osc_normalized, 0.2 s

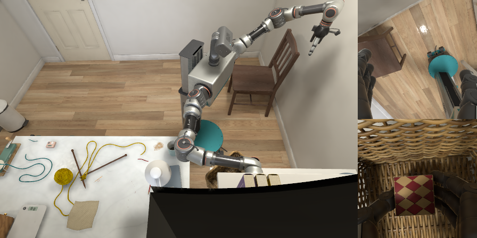R 629 -633 245, 40 -15 -90, -36 -93 0, 42, tips 0 -33 145, 23 27 146, 0 27 146, -23 27 146. L 554 424 481, 0 0 -100, 0 -100 0, 126, tips 0 76 145, 23 -74 147, 0 -74 147, -23 -74 147. Base. Camera 470 -1005 1335, -35 47 -81, 85 53 -6

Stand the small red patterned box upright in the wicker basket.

[0.000, -0.001, -0.028, 0.000, 0.000, 0.000, 0.57, 0.000, 0.000, 0.000, 0.000, 0.000, 0.000, 0.000, 0.000, 0.000, 0.000, 0.000, 0.000, 0.000, 0.000, 0.000, 0.000, 0.000, 0.000, -1.00, 0.000, 0.000, 0.000, 0.000, 0.000, 0.000, 0.000, 0.000, 0.000, 0.000, 0.000, 0.000, 0.000, 0.000, 0.000]
